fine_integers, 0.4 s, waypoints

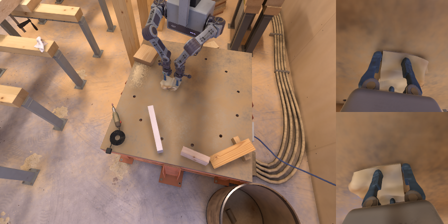R 275 -44 566, 3 0 -100, -100 0 -3, 44. L 274 76 566, 3 0 -100, 100 0 3, 44. Base. Camera 1091 440 1766, -39 -23 -89, -49 87 -1
27466,-4418,56631,-22012,22050,-359,4359,27441,7627,56628,22059,22044,364,4431,0,0,0

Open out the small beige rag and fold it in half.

28080,-4372,56215,-22015,22059,-373,3359,28060,7658,56208,22116,22100,288,3432,10,3,0
